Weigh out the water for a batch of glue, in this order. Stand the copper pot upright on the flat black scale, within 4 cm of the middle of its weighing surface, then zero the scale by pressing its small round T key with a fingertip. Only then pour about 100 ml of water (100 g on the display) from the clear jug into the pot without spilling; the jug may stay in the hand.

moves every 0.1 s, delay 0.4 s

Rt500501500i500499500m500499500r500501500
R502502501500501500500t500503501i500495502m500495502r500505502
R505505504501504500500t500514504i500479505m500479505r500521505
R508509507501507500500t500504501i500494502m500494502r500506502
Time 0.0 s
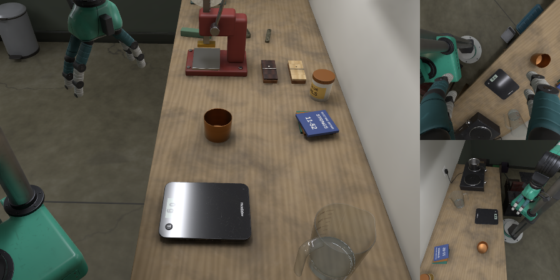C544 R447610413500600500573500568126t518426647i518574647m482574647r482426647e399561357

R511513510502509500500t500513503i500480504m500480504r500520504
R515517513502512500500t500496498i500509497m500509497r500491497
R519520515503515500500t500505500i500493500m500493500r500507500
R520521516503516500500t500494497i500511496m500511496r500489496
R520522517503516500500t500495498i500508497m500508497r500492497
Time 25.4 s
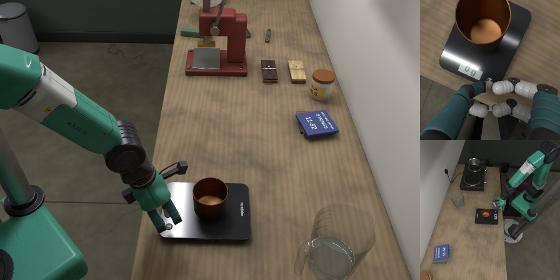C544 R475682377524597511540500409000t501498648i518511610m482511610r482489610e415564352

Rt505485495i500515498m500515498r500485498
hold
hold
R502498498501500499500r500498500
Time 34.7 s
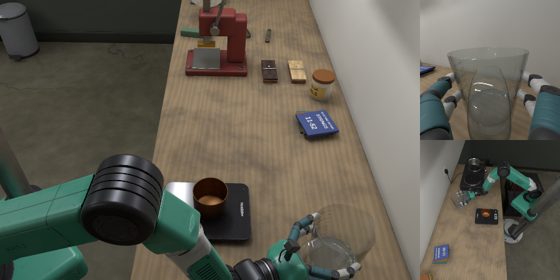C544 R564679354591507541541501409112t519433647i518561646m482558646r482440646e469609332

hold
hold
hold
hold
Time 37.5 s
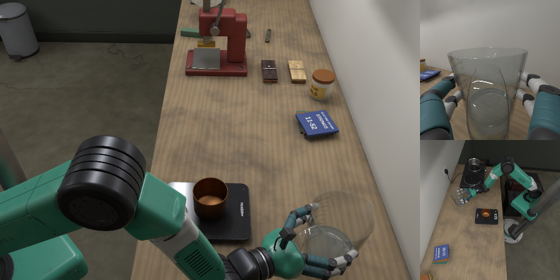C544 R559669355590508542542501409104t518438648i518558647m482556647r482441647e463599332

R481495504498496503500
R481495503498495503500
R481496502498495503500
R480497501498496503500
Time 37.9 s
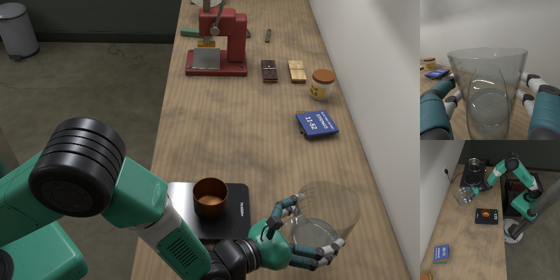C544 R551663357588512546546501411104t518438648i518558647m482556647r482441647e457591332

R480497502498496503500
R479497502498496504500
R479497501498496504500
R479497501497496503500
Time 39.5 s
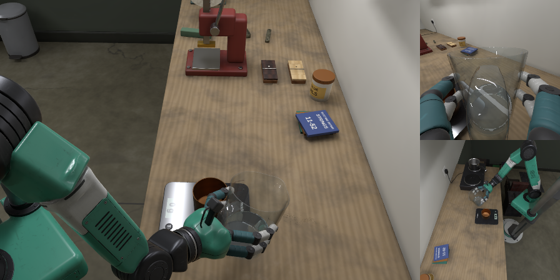C544 R517660360571537560565500424104t518438648i518558647m482556647r482441647e434572329

R483499502495497505500
R483499503495497505500
R482498502495497504500
R482498502495498504500
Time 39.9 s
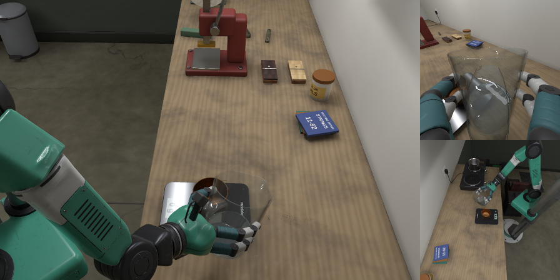C544 R509660360566544561568499427104t518438648i518558647m482556647r482441647e427569330

R483498501495498504500
R483498502495498505500
R484498501495498505500
R484498502495497504500
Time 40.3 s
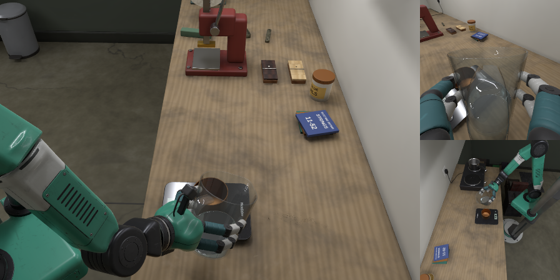C544 R501660361560552560571499430104t518438648i518558647m482556647r482441647e420565332

R484498502495497504500
R484499502495498505500
R484499502495498505500
R484499502495498504500
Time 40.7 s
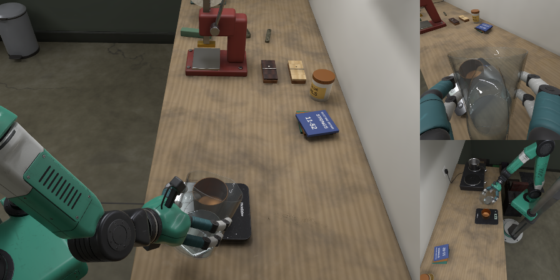C544 R494660362555560558573498432104t518438648i518558647m482556647r482441647e413563334

R485499501495498504500
R486498502495498504500
R489498502496498504500
R492499501497499503500
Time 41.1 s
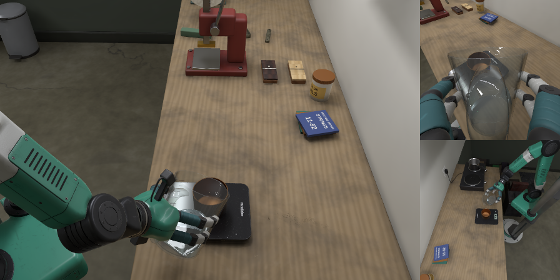C544 R487660363549567555576498434104t518438648i518558647m482556647r482442647e407561335

R494499500498499502500
hold
hold
hold
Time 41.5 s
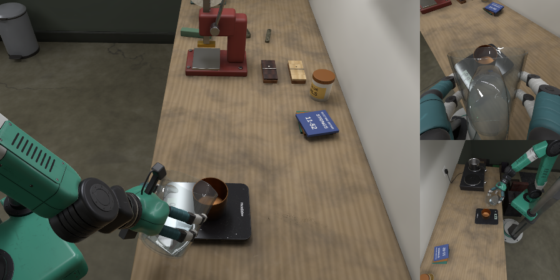C544 R482660363544574551577498437104t518438648i518558647m482556647r482442647e401560337

hold
hold
R500499501499500501500
R501499501498500501500
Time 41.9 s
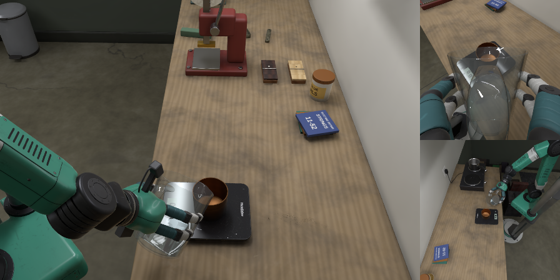C544 R480659363542575550578498437104t518438648i518558647m482556647r482442647e400559337

R501499502497500502500
R501499502496500503500
R502499503496500503500
R503499504495500503500
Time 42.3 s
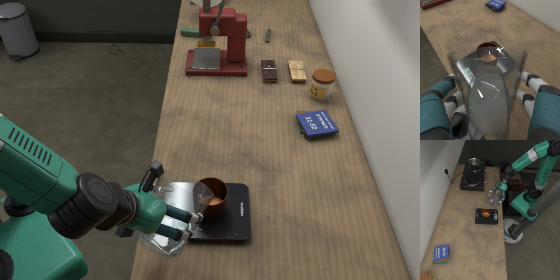C544 R480660363542576550578498437104t518438648i518558647m482556647r482442647e400559337

R503499504495500504500
R503499504495500504500
R502499503495500504500
R502499503495500503500
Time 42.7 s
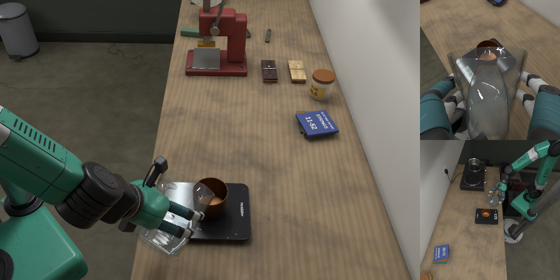C544 R481660364539579546578498438104t518438648i518558647m482556647r482442647e400559338

R503499504496500503500
R503499504496500503500
R503499503496500503500
R502499503496500503500
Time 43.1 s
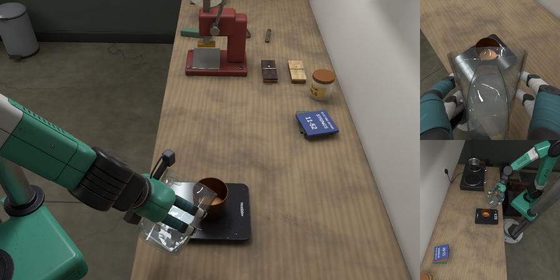C544 R482660366535584541578498438104t518438648i518558647m482556647r482442647e401560339

R502499502497500503500
R502498502497500502500
R501498501497500502500
R500498501497500502500
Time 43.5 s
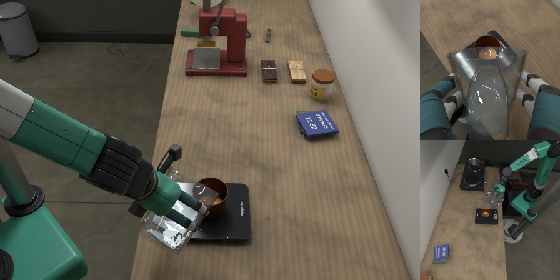C544 R483660367531588535578497438104t518438648i518558647m482556647r482442647e403560340

R500499501
R501498502498500501500
R501498501498500502500
R501498501498500502500
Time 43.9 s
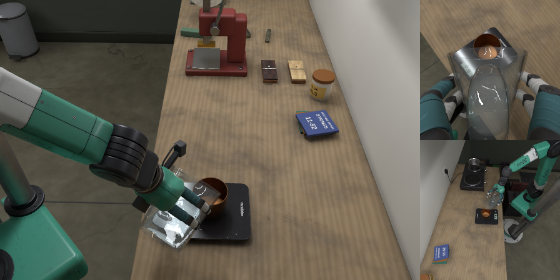C544 R484660368528591531578497438104t518438648i518558647m482556647r482442647e404560341

R501499501498500501500
R500498501498500501500
R500498501
R500498501499500501500
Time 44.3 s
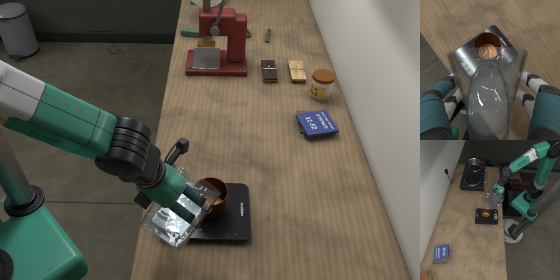C544 R484659368526592529578497438104t518438648i518558647m482556647r482442647e405560342

R500499501499500501500
R500499501499500501500
R500499500499500501500
hold
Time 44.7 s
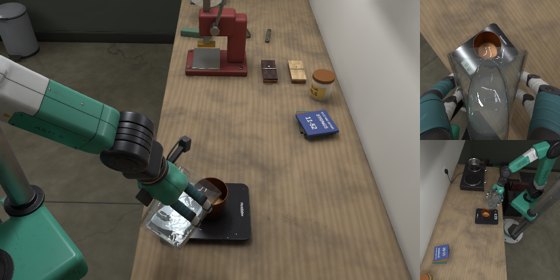C544 R484659369525593527578497438104t518438648i518558647m482556647r482442647e406561342

hold
R500499500
hold
hold
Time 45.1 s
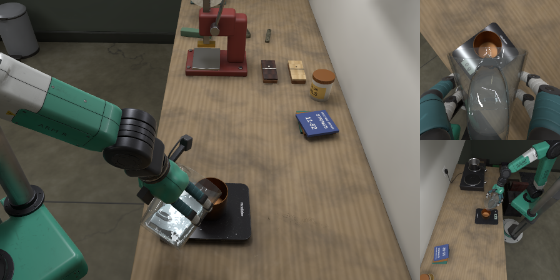C544 R484659369523594525578497438104t518438648i518558647m482556647r482442647e406561342

hold
hold
hold
hold
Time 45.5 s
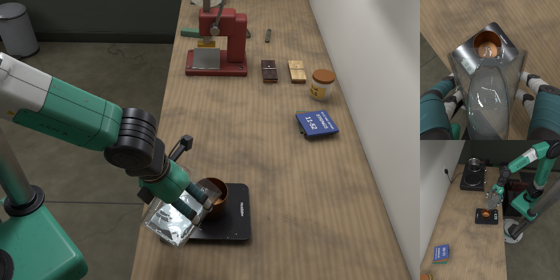C544 R484659369523594525579497438104t518438648i518558647m482556647r482442647e406561343

hold
hold
hold
hold
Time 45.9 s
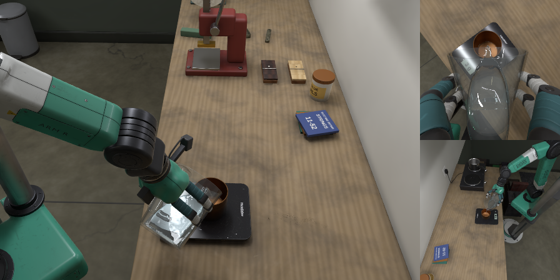C544 R484659369523594525579497438104t518438648i518558647m482556647r482442647e406561343

hold
hold
hold
hold
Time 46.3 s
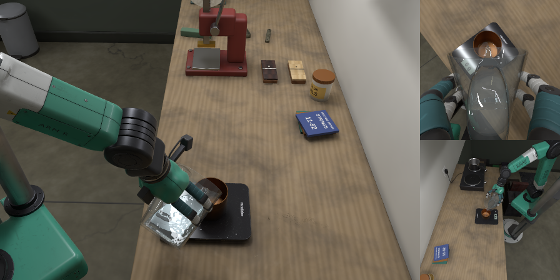C544 R484659369523594525579497438104t518438648i518558647m482556647r482442647e406561343

hold
hold
hold
hold
